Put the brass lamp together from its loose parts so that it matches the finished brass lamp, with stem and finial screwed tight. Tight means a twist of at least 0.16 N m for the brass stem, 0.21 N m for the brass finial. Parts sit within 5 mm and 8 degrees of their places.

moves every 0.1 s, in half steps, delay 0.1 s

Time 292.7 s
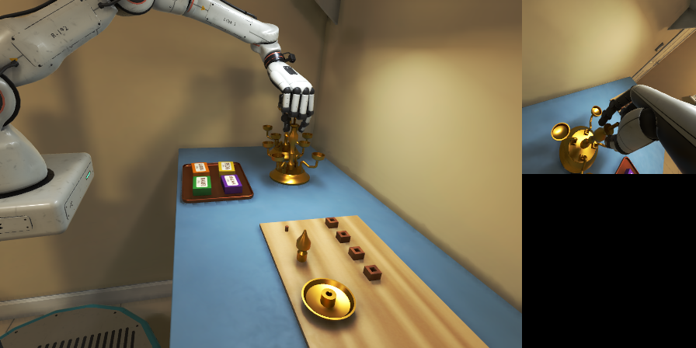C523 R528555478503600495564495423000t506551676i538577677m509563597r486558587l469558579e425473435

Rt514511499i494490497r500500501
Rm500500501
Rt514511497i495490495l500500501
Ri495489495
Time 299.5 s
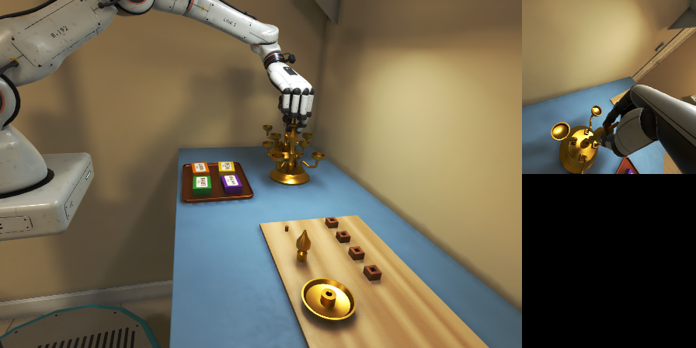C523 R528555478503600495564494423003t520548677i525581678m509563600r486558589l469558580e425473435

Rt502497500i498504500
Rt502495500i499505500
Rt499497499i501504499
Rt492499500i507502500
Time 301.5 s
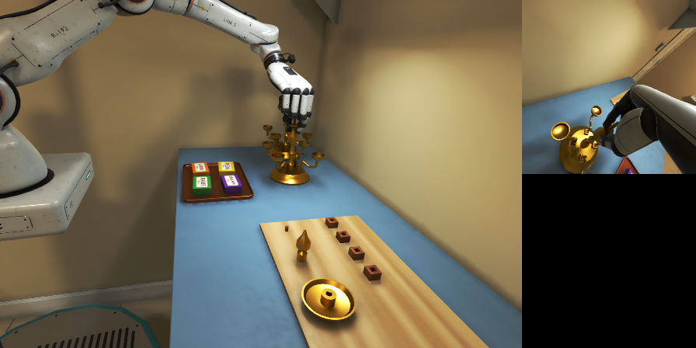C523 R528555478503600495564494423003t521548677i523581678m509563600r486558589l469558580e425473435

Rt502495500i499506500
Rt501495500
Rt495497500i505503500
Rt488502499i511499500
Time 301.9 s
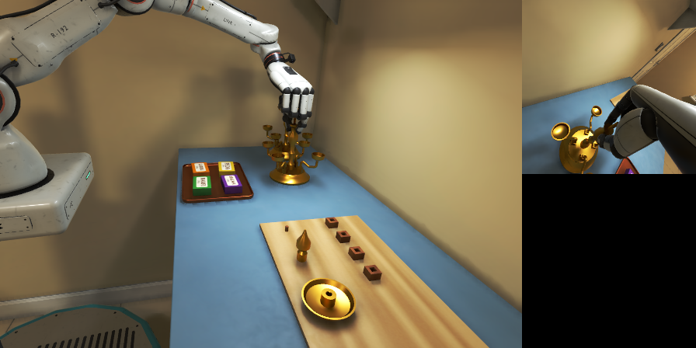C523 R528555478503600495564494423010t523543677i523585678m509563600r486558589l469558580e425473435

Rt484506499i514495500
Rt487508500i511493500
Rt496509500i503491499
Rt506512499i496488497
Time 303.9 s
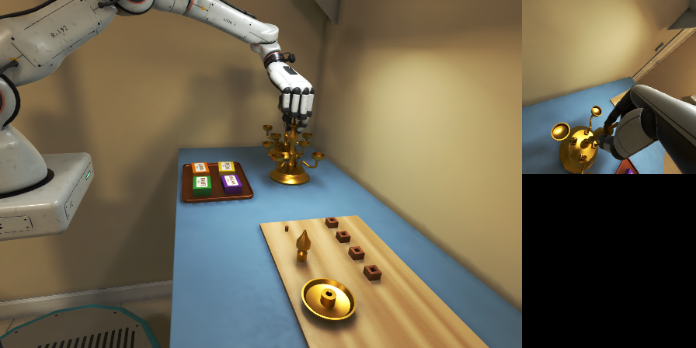C523 R528555478503600495564494423010t521543676i524586678m509563600r486558589l469558580e425473435

Rt485508500i513493500
Rt493509500i507492500
Rt503511499i499490498
Rt511514498i494486496
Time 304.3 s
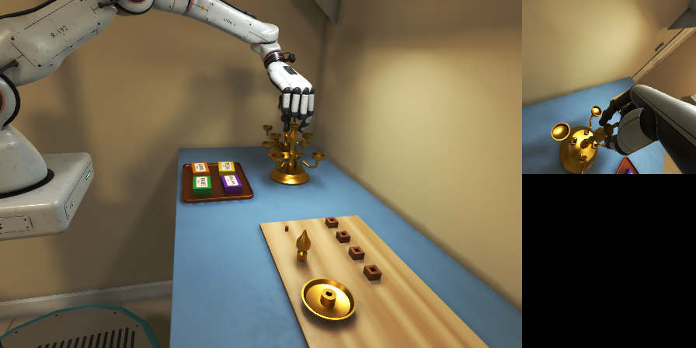C523 R528555478503600495564495423000t505550677i538579678m509563600r486558589l469558580e425473435

Rt513515497i493486495
Rt514511499i494490497
Rt514511498i495490496
Rt514512497i495489495
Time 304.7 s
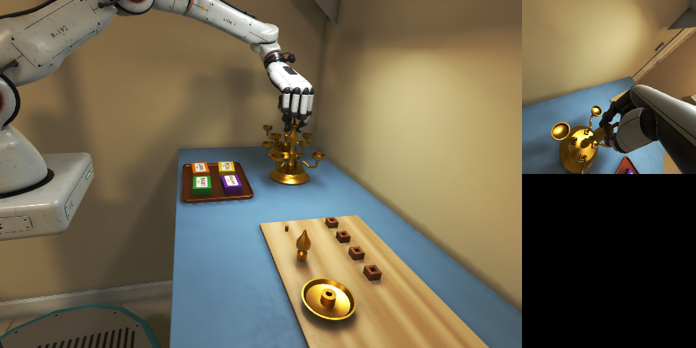C523 R528555478503600495564495423000t509550677i534578679m509563600r486558589l469558580e425473435

Rt514513496i495488494
Rt514514495i495487494
Rt513515495i495487494
Rt512516495i496486495
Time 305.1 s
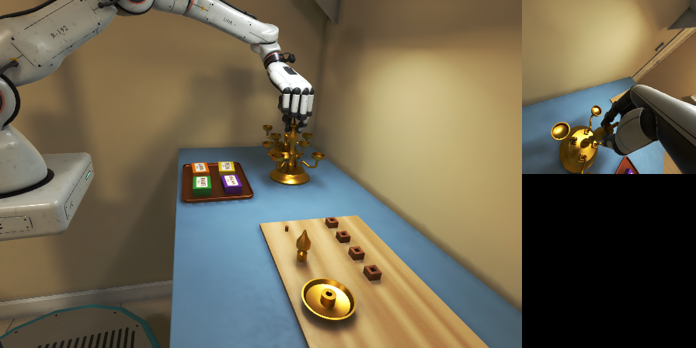C523 R528555478503600495564495423002t515548677i530579678m509563600r486558589l469558580e425473435

Ri497486495
Rt508517495
Rt502498500i498503500
Rt501495499i499506500
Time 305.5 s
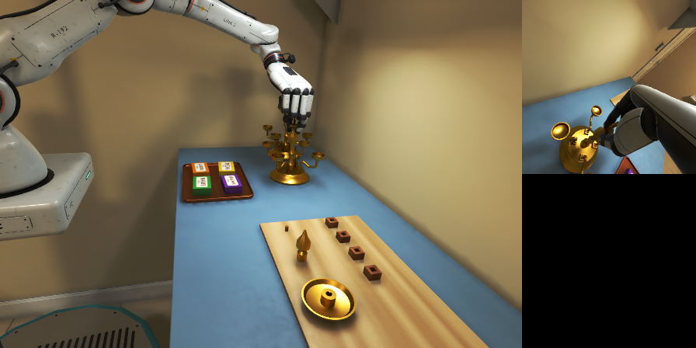C523 R528555478503600495564494423003t523548677i523581678m509563600r486558589l469558580e425473435

Rt499495500i500505500
Rt494498500i506502500
Rt487502500i512498500
Rt485507500i514494500
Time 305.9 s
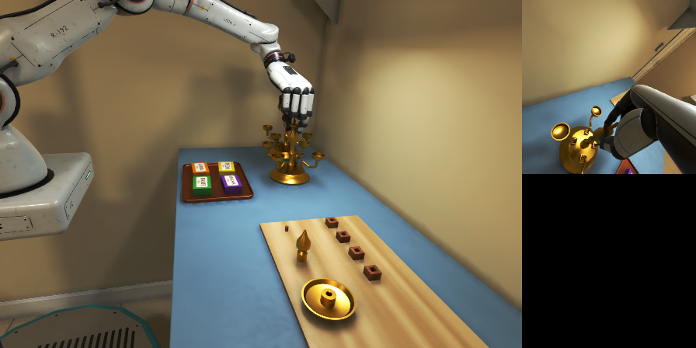C523 R528555478503600495564494423010t521543677i524586678m509563600r486558589l469558580e425473435

Rt489508500i509493500
Rt499510500i502491499
Rt507513499i495488497
Rt512515497i493485495
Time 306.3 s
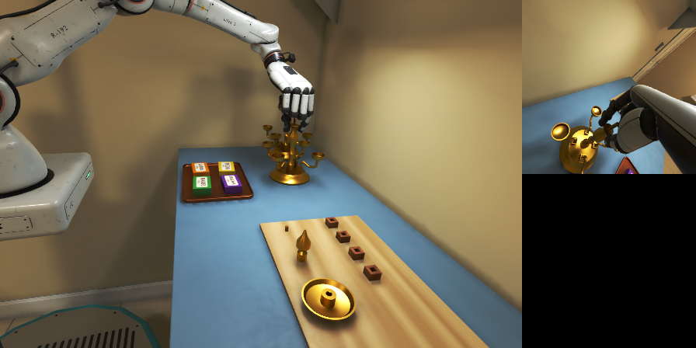C523 R528555478503600495564495423000t506550677i538578678m509563600r486558589l469558580e425473435

Rt514511498i494489496
Rt514511498
Rt514512497i495489495
Rt514513496i495489495
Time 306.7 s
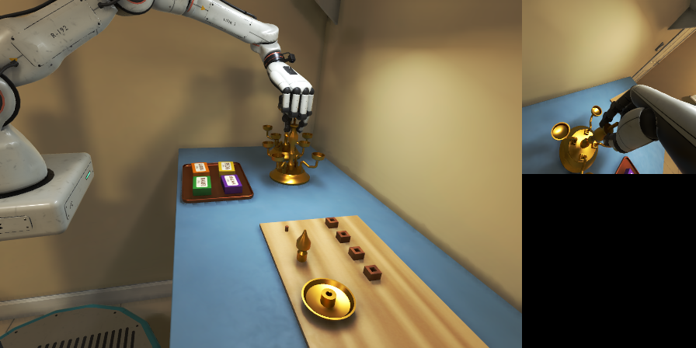C523 R528555478503600495564495423000t510550677i534577678m509563600r486558589l469558580e425473435

Rt514514495i495488494
Rt513515495i495487494
Rt512516495i495487495
Rt511516495i496486495
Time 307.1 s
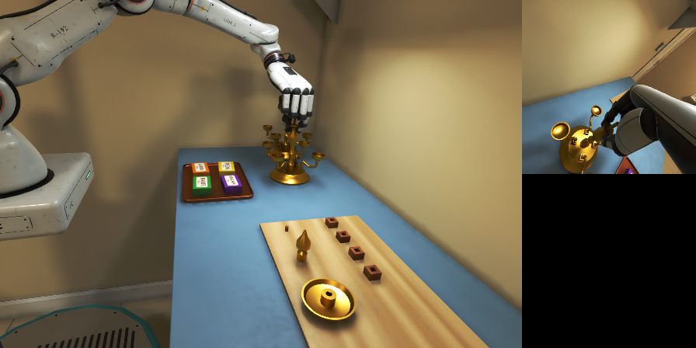C523 R528555478503600495564495423002t517548677i528580678m509563600r486558589l469558580e425473435

hold
Rt503499500i498502500
Rt501496500i499505500
Rt501495500i499505500
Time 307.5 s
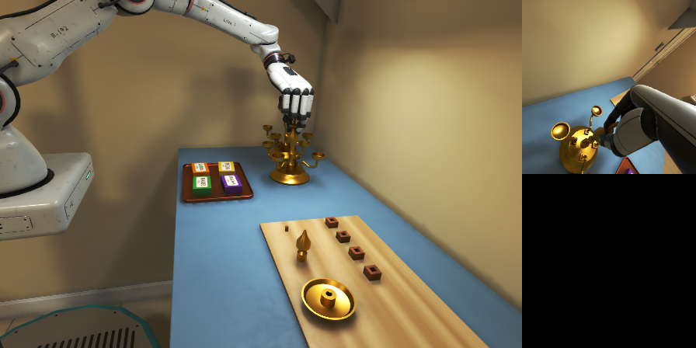C523 R528555478503600495564494423005t523546677i522582678m509563600r486558589l469558580e425473435

Rt496497500i503503500
Rt490501500i510500500
Rt485505500i514496500
Rt486508500i512493500
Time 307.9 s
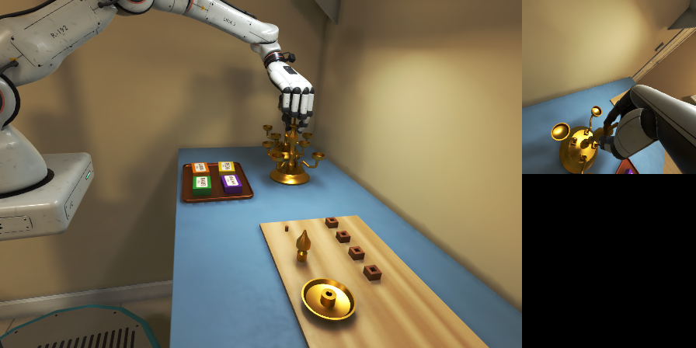C523 R528555478503600495564495423009t515544677i530585678m509563600r486558589l469558580e425473435

Rt494509499i505492499
Rt505512499i498489498
Rt511515498i493486496
Rt515511499
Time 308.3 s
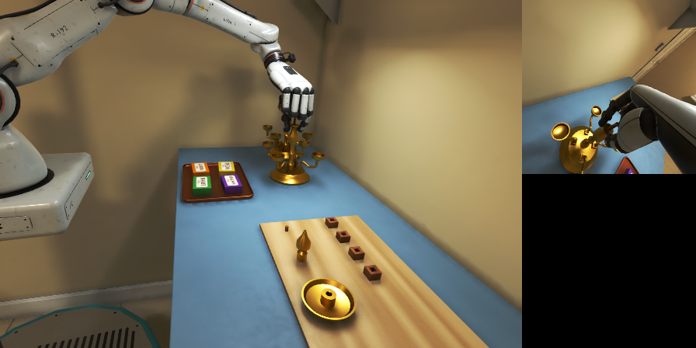C523 R528555478503600495564495423000t507551677i537576678m509563600r486558589l469558580e425473435

Rt514511498
Rt514512497i495489495
Rt513513497i494488495
Rt514514496i494488495
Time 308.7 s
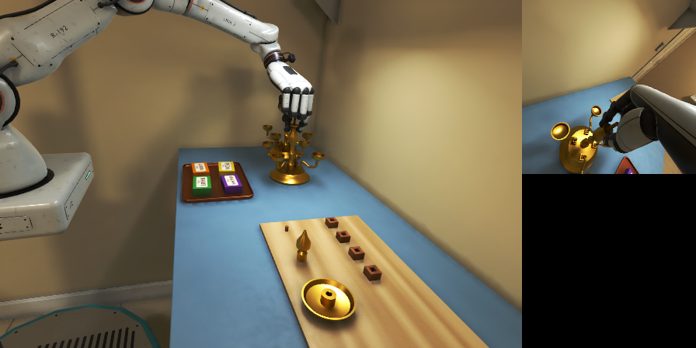C523 R528555478503600495564495423000t511549677i534578678m509563600r486558589l469558580e425473435

Rt514515495i495488494
Rt513516494i495487494
Rt512516494
Rt510517495i498485495
